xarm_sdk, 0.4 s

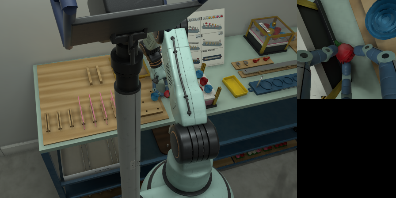R 435 -132 29, -41 -28 -87, 74 45 -50, 31, tips 0 -26 146, 20 12 146, -19 11 145. Base. Camera -389 317 1030, 60 -26 -75, -32 -94 7
arm.set_servo_cartesian([434.8, -131.8, 28.5, -150.2, 1.2, 121.8])
arm.set_gripper_position(187)
arm.move_thumb(0.0, -25.7, 146.0)
arm.move_index(20.3, 11.5, 145.8)
arm.move_middle(-18.9, 10.8, 144.7)
base.move(0.0, 0.0, 0.0)

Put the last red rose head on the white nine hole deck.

arm.set_servo_cartesian([442.8, -133.0, 29.7, -150.2, 1.2, 121.9])
arm.set_gripper_position(74)
arm.move_thumb(0.0, -20.5, 143.9)
arm.move_index(17.2, 6.4, 143.8)
arm.move_middle(-17.5, 8.6, 143.6)
base.move(0.0, -0.1, 0.0)
